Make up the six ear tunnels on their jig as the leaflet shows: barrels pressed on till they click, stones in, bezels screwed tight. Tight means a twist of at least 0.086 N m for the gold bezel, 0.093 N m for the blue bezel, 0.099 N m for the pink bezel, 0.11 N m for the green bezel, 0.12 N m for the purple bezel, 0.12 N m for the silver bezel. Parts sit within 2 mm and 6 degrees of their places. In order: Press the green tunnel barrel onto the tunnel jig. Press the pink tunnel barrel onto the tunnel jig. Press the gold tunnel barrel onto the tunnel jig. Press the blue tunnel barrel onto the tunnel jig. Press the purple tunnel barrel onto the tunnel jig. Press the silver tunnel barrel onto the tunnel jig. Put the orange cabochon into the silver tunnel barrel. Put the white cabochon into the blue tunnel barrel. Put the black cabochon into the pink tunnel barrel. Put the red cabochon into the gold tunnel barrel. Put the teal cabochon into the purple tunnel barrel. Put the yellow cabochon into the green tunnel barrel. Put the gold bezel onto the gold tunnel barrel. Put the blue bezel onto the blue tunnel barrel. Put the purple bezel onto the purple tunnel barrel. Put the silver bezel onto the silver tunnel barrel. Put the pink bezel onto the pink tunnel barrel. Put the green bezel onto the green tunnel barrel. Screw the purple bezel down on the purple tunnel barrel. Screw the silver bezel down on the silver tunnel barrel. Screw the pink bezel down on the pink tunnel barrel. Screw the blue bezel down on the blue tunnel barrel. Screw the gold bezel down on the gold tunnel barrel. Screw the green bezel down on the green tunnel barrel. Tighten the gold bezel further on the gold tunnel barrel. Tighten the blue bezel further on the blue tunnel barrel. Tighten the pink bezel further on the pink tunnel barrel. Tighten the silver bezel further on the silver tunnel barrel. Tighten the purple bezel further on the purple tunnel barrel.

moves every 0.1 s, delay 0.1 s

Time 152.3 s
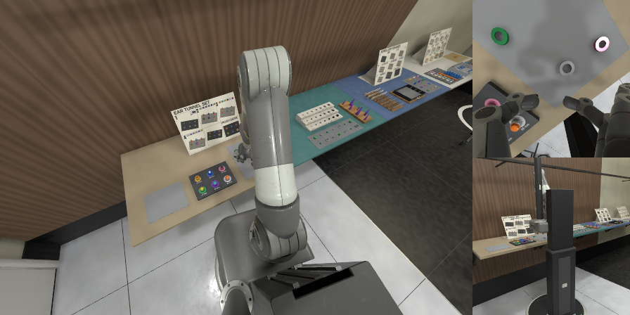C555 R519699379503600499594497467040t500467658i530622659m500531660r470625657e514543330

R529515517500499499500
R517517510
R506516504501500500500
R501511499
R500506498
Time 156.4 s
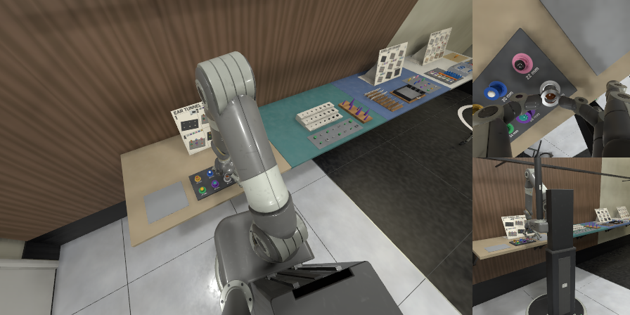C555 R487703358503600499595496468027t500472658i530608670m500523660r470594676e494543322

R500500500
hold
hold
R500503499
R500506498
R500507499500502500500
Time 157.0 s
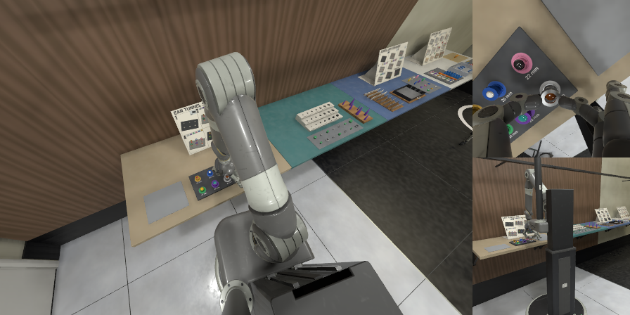C555 R487704357503600499595497468027t500472658i530608670m500523660r470594676e494543323

R500506500500504500500
R500504500500509500500
R500503499500513500500
R500503500500515500500
R501502500500513500500t500504498m500493497
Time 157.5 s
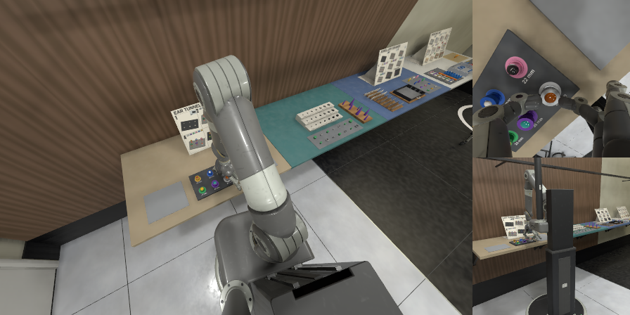C555 R486707357503600499589497454027t500472658i530608670m500522660r470594676e492545324

R501502499500508500500t500501500m500497500
Rt500499500m500501500
R501501500t500498500m500502500
Rt500496500m500504500
Rt500495500m500505500
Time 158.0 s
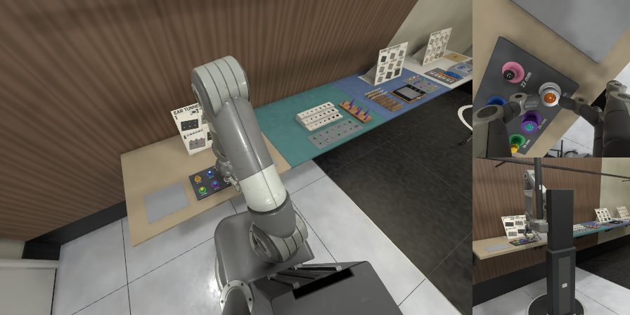C555 R487707357503600498583497445029t500471658i530608670m500523660r470594676e491545324

Rt500493500i500508494m500508500r500514493
Rt500497500i500512491r500520489
Ri500512490r500522486
Ri500509493r500516489
Ri500506494r500512491
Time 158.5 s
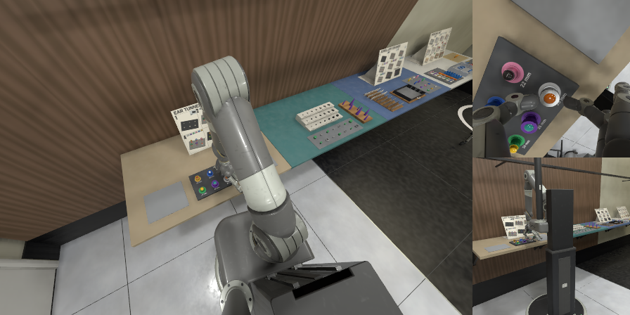C555 R487707357503600498583497445042t500466657i530619662m500531660r470614665e491545324

Ri500505496
Rr500503497
Rr500501499
Rr500501499
Rr500504496
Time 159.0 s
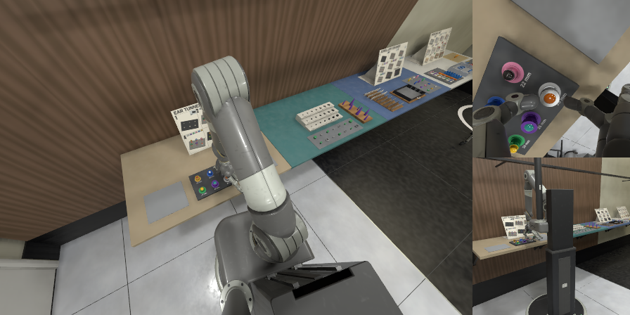C555 R487707357503600498583497445043t500466658i530625657m500532660r470622660e491545324

R500497500
R500494500r500503497
R500489499r500504496
R502485501r500504496
R512485507500499500500
R523487512500498500500t500504500m500496500r500503497
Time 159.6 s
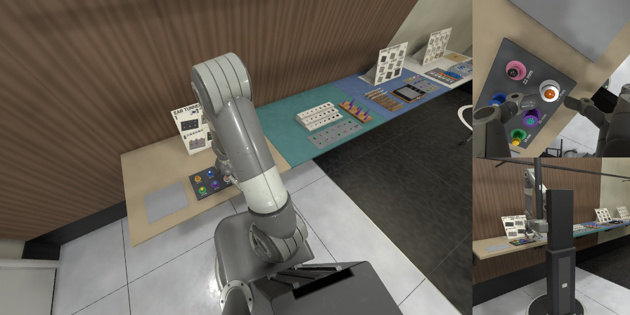C555 R487702357503600498583497445043t500466658i530625657m500532660r470622659e493542320

R535492519500497500500t500503500m500497499r500502498
R543497523499497500500t500504500m500497500r500503497
R546499525499497500500t500502500r500503497e529503518
R546500525500497499500t500503499i500497502m500496499r500501499e529504517
R545500525501496499500t500499500i500499500m500499500r500504497e527505515
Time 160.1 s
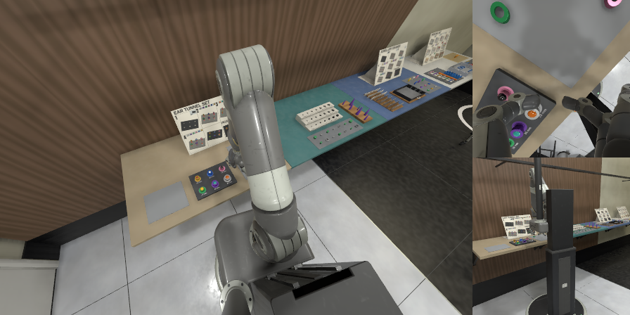C555 R506698368503600498586497450036t500469658i530625657m500529660r470621660e506541325

R545500525500496500500t500502499i500499501m500496499r500502498
R546500525500497500500t500500501i500503498m500501501r500505496
R546500525501497500500
R545500524500497500500
R544502524500497500500
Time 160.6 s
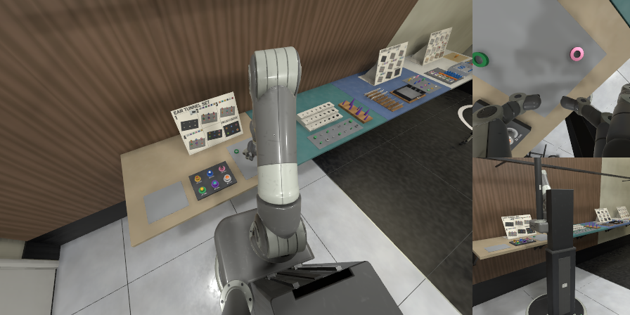C555 R532698382503600498590497456033t500470658i530625657m500527660r470625657e521544333

R540509522500497500500
R532514518501498499500
R519517510501499499500
R507516503
R501512499
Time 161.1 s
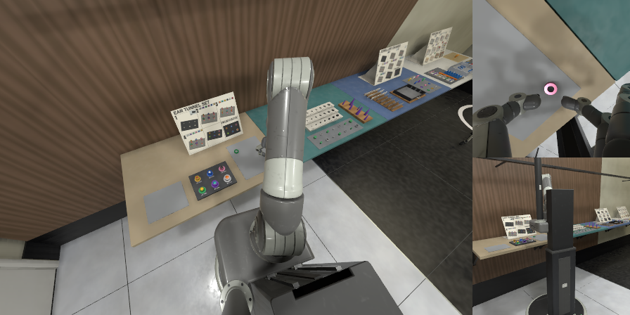C555 R551704392503600498592496460034t500470658i530624658m500527660r470623658e532552342

R499507498
R499503498
hold
hold
hold
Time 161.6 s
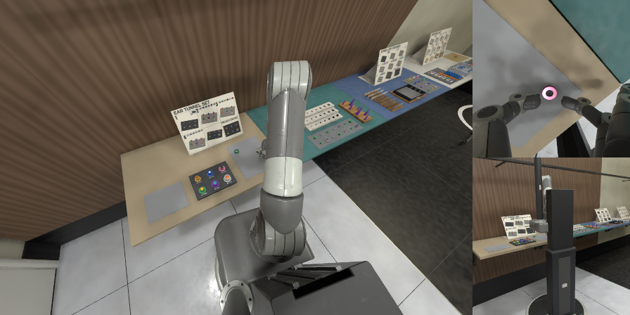C555 R551708392504600499592496460034t500470658i530624658m500527660r470623658e532554344

R499505500
R499510499
R499511499
R499510500t500505500m500496500
R500508500m500495500
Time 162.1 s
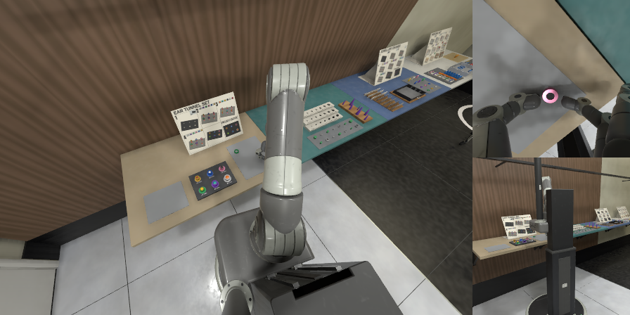C555 R551712391504600499592496460034t500470658i530624658m500527660r470623658e533556345

R500504500t500505500m500495500
Rt500504500m500495500
Rt500498500m500495500
Rt500498499m500499499
Rt500500498i500499500m500497498r500500499
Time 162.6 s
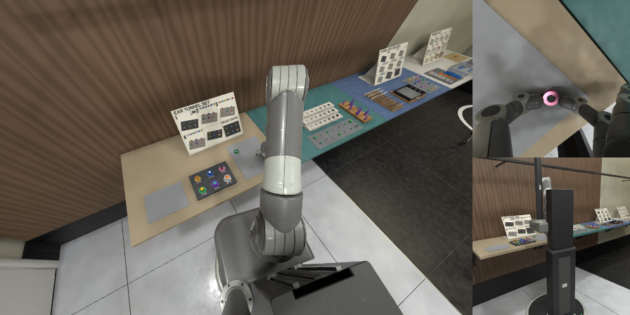C555 R551713392504600499592496460024t500474658i530624658m500521661r470623658e533558347

Rt500502498i500496503m500497498r500497503
Rt500504499i500495504m500495498r500496504
R500499500i500497502r500497503
R500495500r500497503
R499488500i500501499
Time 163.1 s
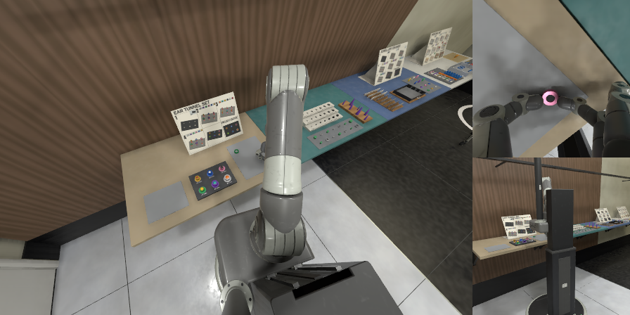C555 R551713391503600499592496460022t500475657i530613667m500520659r470618663e533558346

R495476499500499501500t500503499m500495499r500498502e500482486
R488467497t500504498i500502498m500494498r500497502e495476480
R474471494500497500500t500505498i500501499m500493497r500496502e484478481
R458481491499495499500t500506498i500499500m500492497r500496503e475484484
R450492490499495499500r500492505
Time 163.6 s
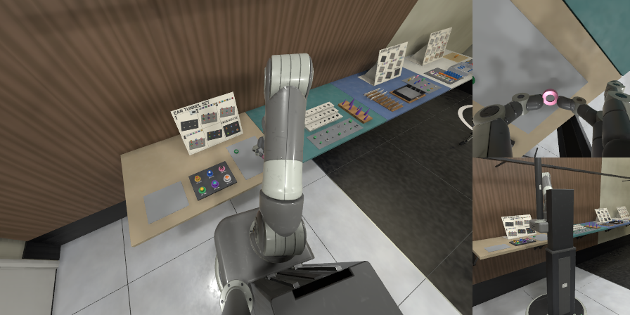C555 R542700390503600499593497464022t500475658i530608670m500520660r470612667e529549339

R449498490500495500500i500501499r500492505
R450500489500495501500r500495503
R449500490499495501500r500495503
R449500489499495500500r500495503
R449500489500494500500
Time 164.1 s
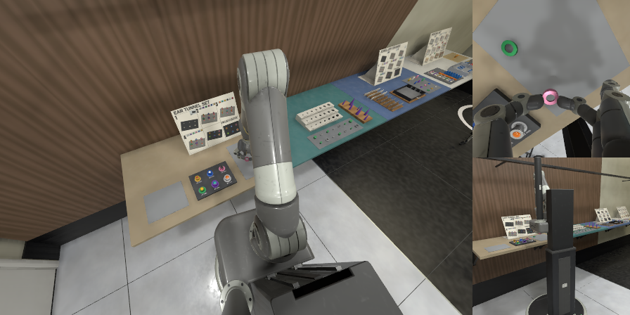C555 R514698384503600499596497473021t500475658i530603673m500520660r470604672e514545333

R449500489500494500500
R450500490500495500500
R451501491500495501500
R456502491500495501500e481503494
R467505492e485505498
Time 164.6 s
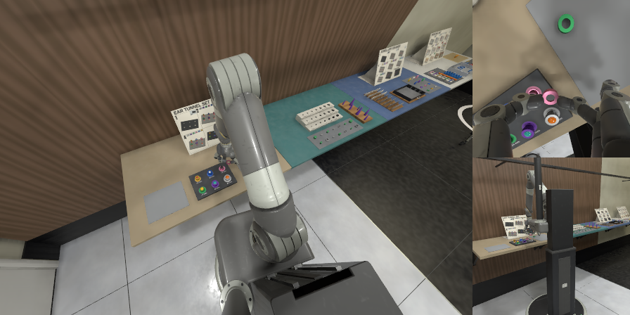C555 R486699378503600499598497483021t500475658i530603673m500520660r470601674e498546328

R477508495500498500500e488506501
R489509496
R497508496
R501505497
R501503498
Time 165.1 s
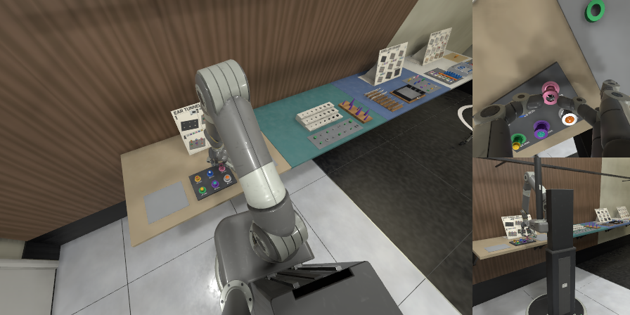C555 R477703375504600499599496486021t500475658i530603673m500520660r470601674e492549328

hold
hold
hold
R501503500
R501507500
R500507500500502500500
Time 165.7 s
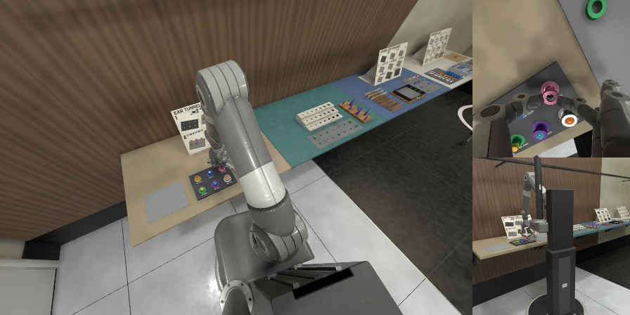C555 R478704375503600499599497486021t500475658i530603673m500520660r470601674e492549329

R500506500500505500500
R500504500500509500500
R500503500500513500500
R500502499500514500500
R500502499500513500500t500504498i500504497m500494497
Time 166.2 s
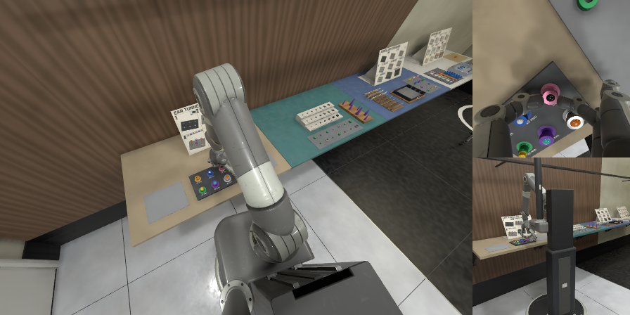C555 R477707375503600499595497470021t500475658i530603673m500520660r470601674e490551330

R500502499500508500500t500501499i500502499m500498499
Rt500499500i500501500m500501500
Rt500498500m500502500
Rt500496500m500504500
Rt500495501i500499500m500505501
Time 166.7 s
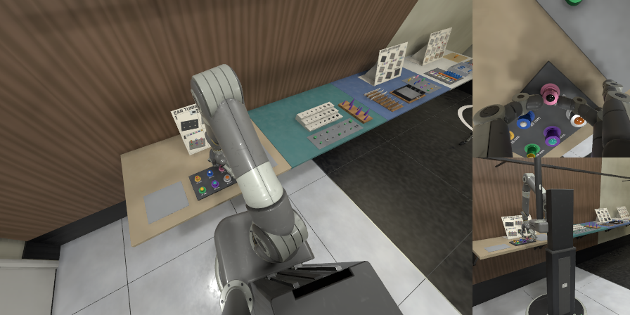C555 R477707375503600499592497461023t500474658i530603674m500521660r470601674e489552329

Rt500492501i500511493m500507500r500512493
Rt500496500i500514491r500518488
Rt500499500i500513491r500517488
R500499501i500508494r500511492
Ri500508493r500509492
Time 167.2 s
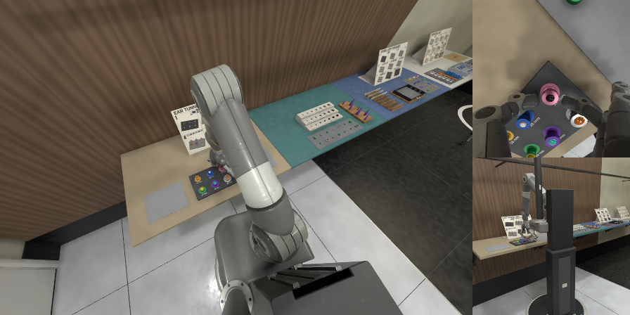C555 R477707375503600499592497461036t500469658i530615665m500528660r470615665e489552329

Ri500508493r500508493
Ri500505496
hold
Ri500505496
hold
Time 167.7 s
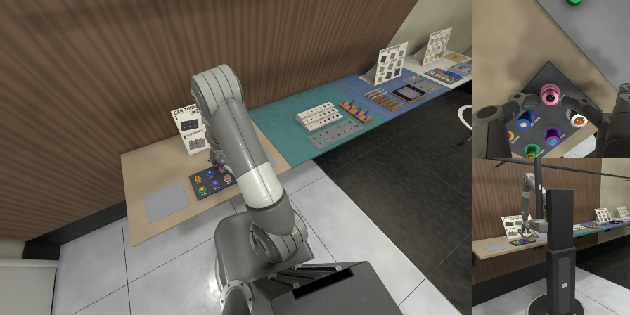C555 R477707375503600499592497461036t500469658i530623659m500528660r470624657e489552329

R500497500
R501493499
R501489499
R501486501
R505485509
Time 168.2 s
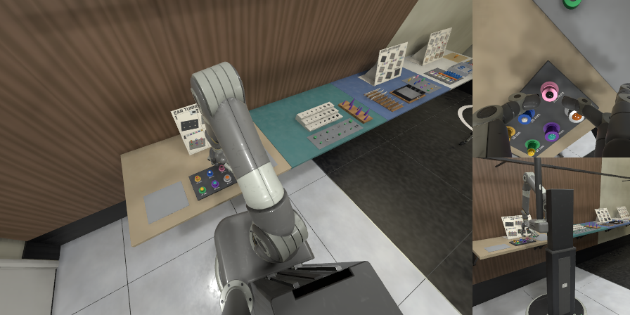C555 R478703375503600499592497461036t500469658i530623658m500528660r470625657e489550328

R512487518500499500500
R519492529500498500500
R524497537500498500500
R525499540500497500500
R525500540500497500500
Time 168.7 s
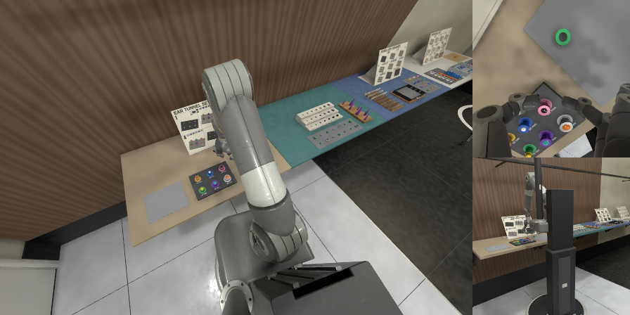C555 R487699389503600499593497464036t500469658i530623658m500528660r470625657e495550331

R525501539500498500500e518515522
R525504538500498500500
R521510532501498500500
R515515524501498500500
R508516513
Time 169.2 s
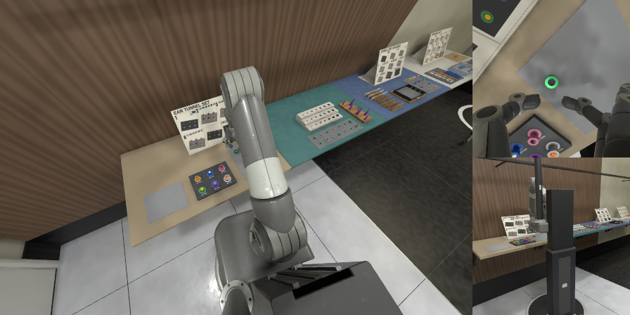C555 R499702409503600499595497468036t500469658i530623658m500528660r470625657e503558342

R503515505
R500511499
R500506497
R500503498
hold
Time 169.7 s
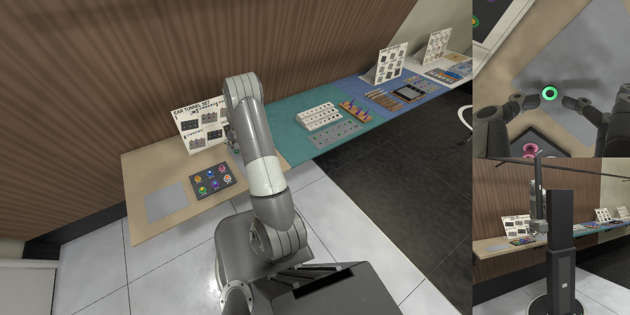C555 R501708411503600499595497469036t500469658i530623658m500528660r470625657e504564347

hold
hold
R500504499
R499509499
R499512500
R500511500t500504500m500496500
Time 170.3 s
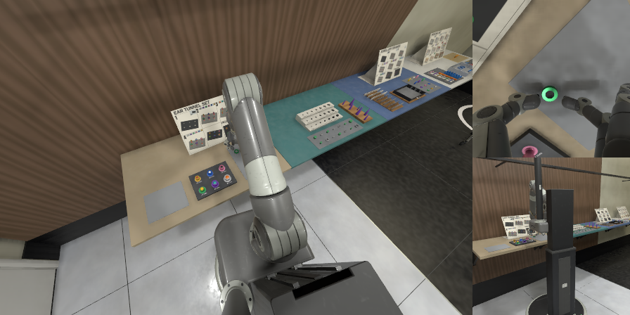C555 R501710411503600499595497469036t500469658i530623658m500528660r470625657e504565348

R500507500t500505500m500495500
R500503500t500505500m500495500
Rt500504500m500495500
Rt500498500m500495500
Rt500499499i500501499m500498499
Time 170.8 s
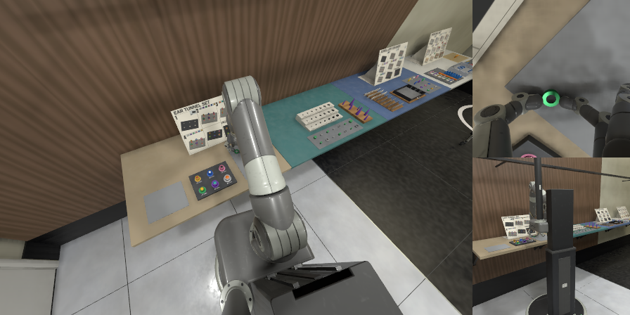C555 R501713411503600499595497469026t500474658i530623658m500523660r470625657e503568349

R500500500t500501498i500499501m500496497r500496503
Ri500496503m500497498r500494505
Rt500504499i500495504m500496499r500493506
R500499500i500495504r500492506
R500495500i500494505r500492506
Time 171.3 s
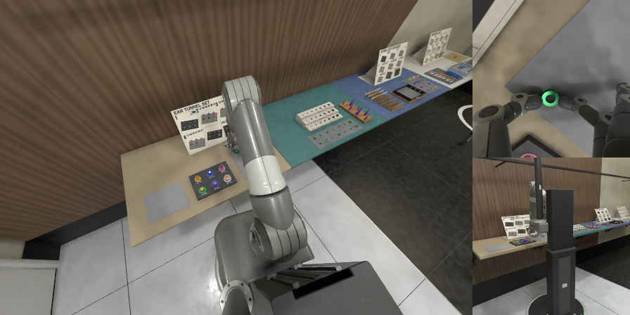C555 R501713411503600499595497469025t500474657i530619662m500522659r470619662e503567349

R500489499i500494504m500495498
R497476496t500504499i500496503m500494498r500493504
R493467490i500498502m500493497r500493504
R484471478499498500500t500505498i500494504m500492497r500492505
R476482466499497500500i500495503r500492504
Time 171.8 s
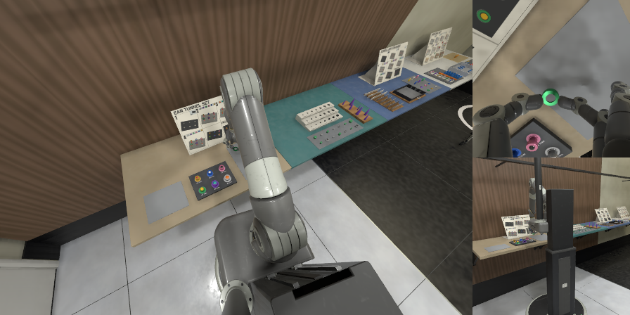C555 R498702407503600500595497469024t500474658i530614666m500521660r470607669e503560344

R471491460500497499500i500497502r500492504
R471497457500497499500i500503498r500492504
R470500457499497500500e488487480
R471500458499497500500e488489481
R471500459499497500500i500503498r500497501e485489480
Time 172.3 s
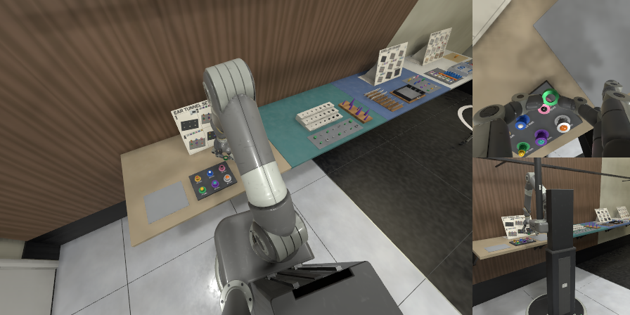C555 R482698385503600500597497475024t500474658i530605672m500521660r470597675e496549331

R470500458499497500500e485491479
R470500457499497500500e485492478
R471500458500497500500e484492477
R471500458500497500500e484493478
R471500458499497500500
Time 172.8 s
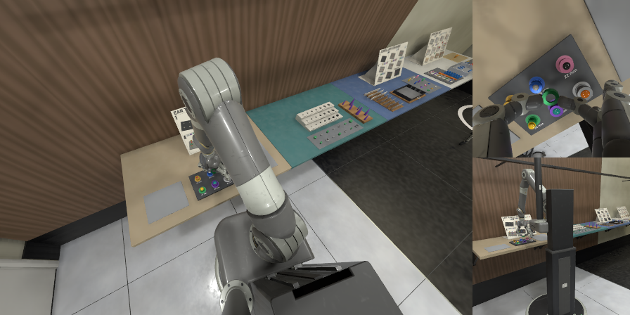C555 R465698361503600500598497481024t500474658i530605672m500521660r470594676e487544318

R472501460499497500500
R474502463500497500500
R481505472
R487508482499499500500
R494509490
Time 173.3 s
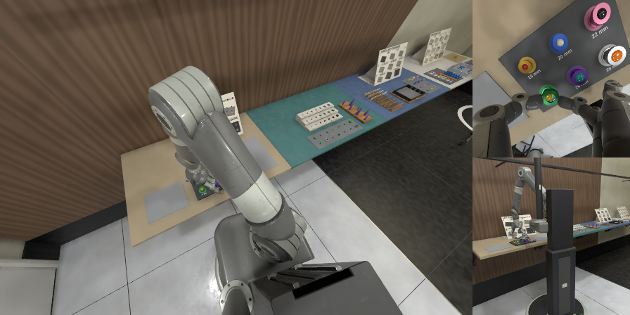C554 R452700342504600500599496485024t500474658i530605672m500521660r470594676e478543307

R498508495
R500505496
R500503498
hold
R501501500
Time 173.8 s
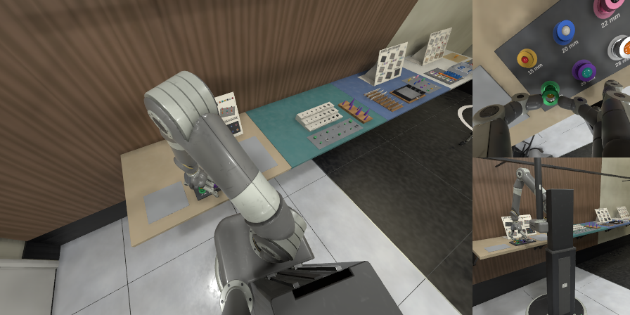C555 R451703339504600499599496485024t500474658i530605672m500521660r470594676e475545307

hold
hold
hold
R500500500501500500500
R500501500
R500504499
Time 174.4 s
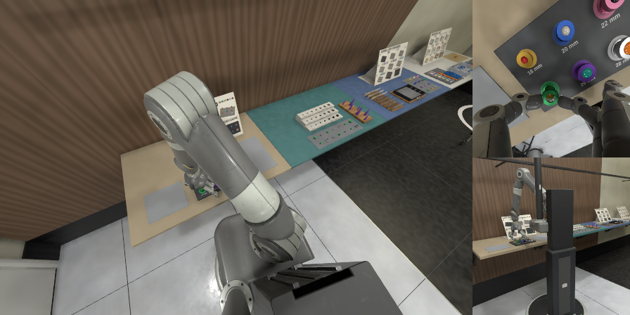C555 R451704339504600500599496485024t500474658i530605672m500521660r470594676e475545307

R500506500500501500500
R500506501500503500500
R500505500500507501500
R500504499500511501500
R501503500500514500500
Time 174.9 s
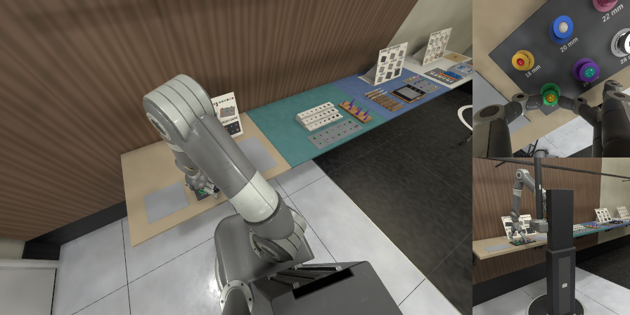C555 R451707339503600499597497477024t500474658i530605672m500521660r470594676e473547308

R501501500500514500500
R501501500500511500500t500503499i500501499m500496498
Rt500501500i500501500m500499500
Rt500498500i500501500m500502500
Rt500497500m500503500
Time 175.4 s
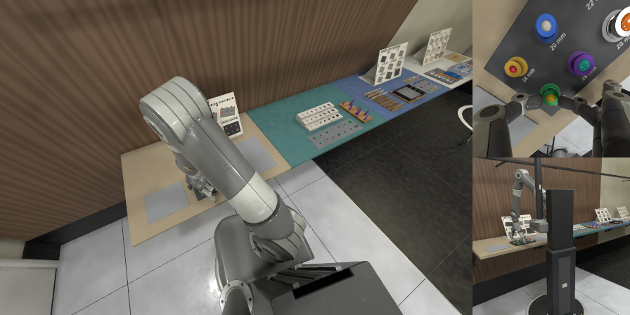C555 R451707339503600499592497460024t500474658i530604673m500521660r470594676e472547307

Rt500495500m500505500
R500500499t500493501i500505497m500507500r500509496
Rt500495500i500512491r500519490
Rt500498500i500509493r500518490
Ri500512490r500516490
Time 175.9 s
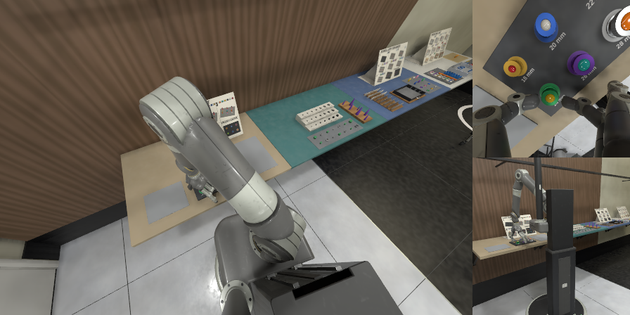C555 R451707339503600499592497460038t500468658i530611668m500528660r470606670e472547307

Ri500511491r500513490
Rr500511492
Rr500507494
Ri500502498
hold
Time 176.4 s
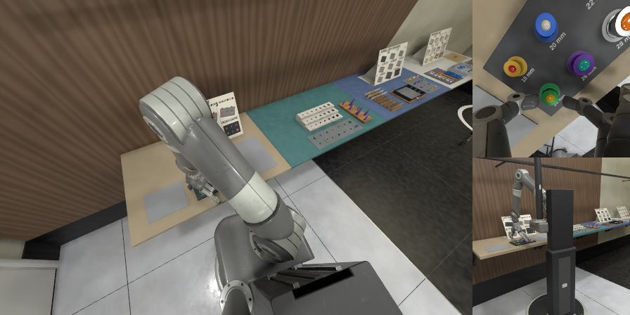C555 R451707339503600499592497460038t500468658i530624658m500529660r470623658e472547307

Rr500501499
R500498500
R500495500
R501489500500500501500
R501482500501500502500
R501479500
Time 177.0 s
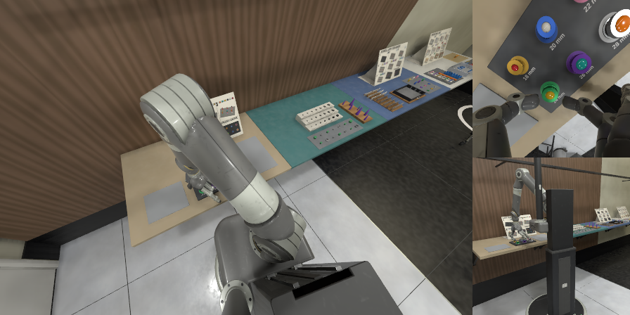C555 R451703339502600499592498460038t500468658i530624657m500529660r470624657e474545306

R500480500501500501500
R500486500501500501500
hold
R500499500
hold
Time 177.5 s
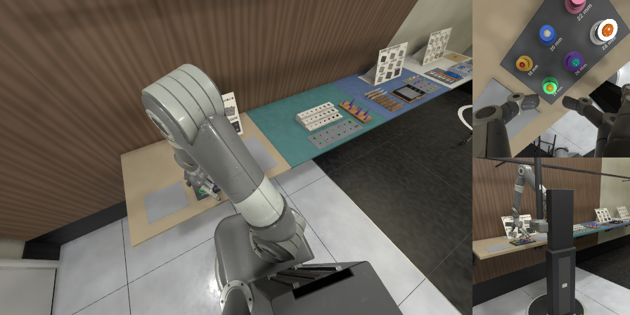C555 R451696339500600501592501461038t500468658i530624657m500529660r470624657e479539301

hold
Rt500498502i500499501m500503502r500499501
Rt500487512i500491507m500515512r500491507
Rt500464520i500479515m500538519r500479515
Rt500452517i500474517m500547516r500474517
Rt500453507i500475514m500540506r500475514
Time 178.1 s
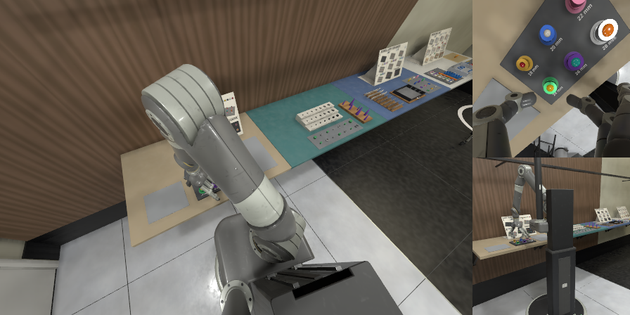C555 R451696339500600501592500461066t500456669i530616663m500545672r470616664e479540301

Rm500522500
Rt500485497i500491504m500510499r500491504
Rt500494498m500508499
Rt500498499
R500500500500498500500t500507499i500490500m500492499r500491500
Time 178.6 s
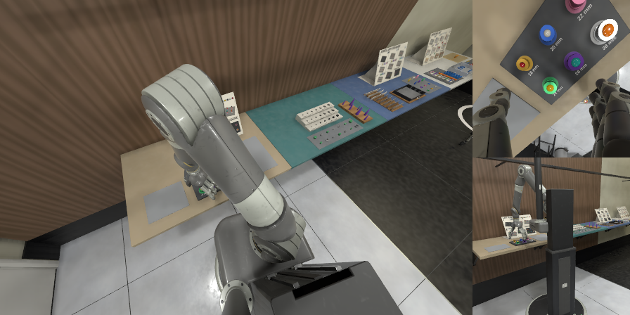C555 R451696339500600501592500461152t500409676i530591677m500588679r470591678e479540301

R501500501500493500500t500512500i500487500m500488500r500487500
R503500502500482500500t500511500i500488500m500489500r500488500e509499509
R504500502500469500500t500509500i500488500m500490500r500489500
R506500503500459500500t500507500i500488500m500489500r500488500
R506501503500453500500t500507500i500488500m500489500r500488500
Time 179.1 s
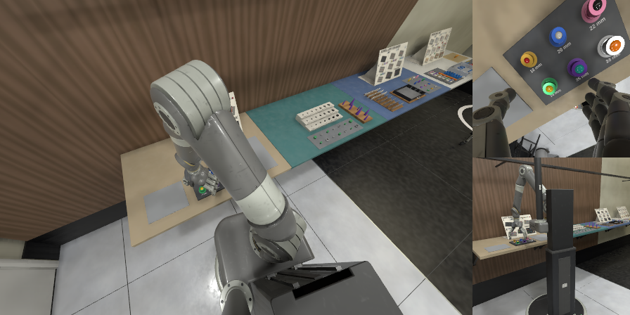C555 R452696340500600501599500488133t500420676i530576678m500576679r470576678e482539304

R506501503500451500500t500507500i500488500m500490500r500489500
R507501504499450500500t500507499i500488500m500489499r500488500
R507500504499450500500t500508499i500488500m500489500r500488500
R506500504500450500500t500508499i500488500m500489500r500488500
R506501503500450500500t500509500i500488500m500488500r500488500e518502517
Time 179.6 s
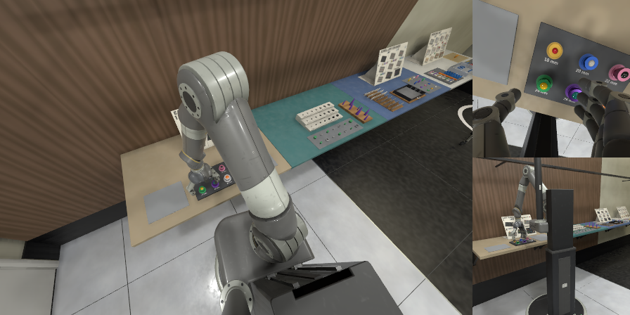C555 R456696342499600500567500574105t500430676i530557678m500559678r470558678e490539313

R507501503500450500500t500510500i500488500m500488500r500488500e519503518
R507501504500451500500t500511500i500488500m500488500r500488500
R506501504500451500500t500511500i500488500m500488500r500488500
R506501503500450500500t500511500i500488500m500488500r500488500
R507500504500450500500t500511500i500495500m500488500r500495500
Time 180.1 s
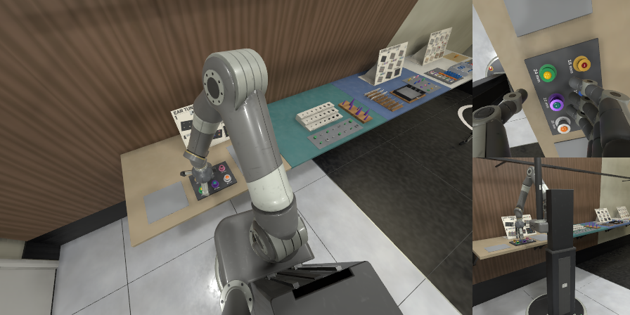C555 R459697344499600500475500597075t500444676i530540678m500542678r470541678e500540322

R507500504500451500500t500512500i500495500m500495500r500495500
R506501503500451500500t500512500i500497500m500495500r500496500
R506501503500450500500t500512500m500498500
R506501504500450499500t500504500i500499500m500499500r500499500
R506501504500450500500t500503499i500497499m500497499r500497499e519507514
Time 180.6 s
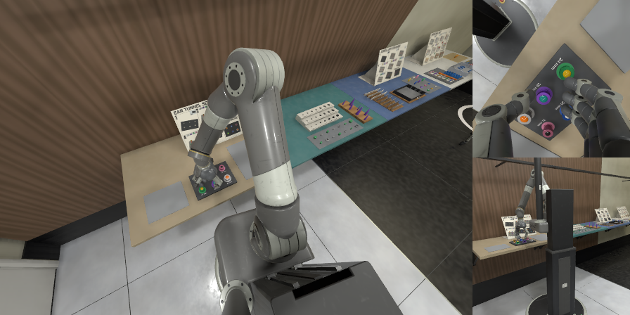C555 R463697345499600500406499533049t500459676i530531678m500531678r470532678e509542329

R506501504500450500500t500504500i500499500m500499500r500499500e520507513
R507501504500450500500t500505500e518507511
R507501503500450500500e517506510
R506500503500451500500t500501500i500499500m500499500r500499500e516506509
R506501503500453500500t500502500i500501500m500501500r500501500e515506509
